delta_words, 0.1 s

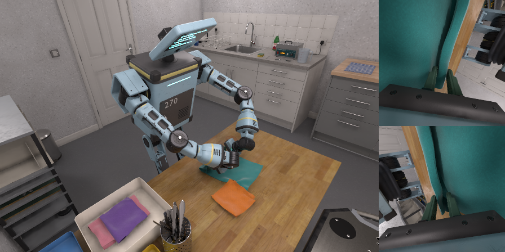R 71 873 909, -58 65 49, 50 76 -41, 24. L 174 873 1037, -59 64 49, -50 -76 41, 23. Base. Camera 1651, -2 54 84, 100 4 0

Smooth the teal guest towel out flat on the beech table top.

R left 2 up 2 away 2 tipnear 2 tipright 3 open 4 L left 1 up 2 away 2 tipnear 2 tipright 3 open 5 B500500500
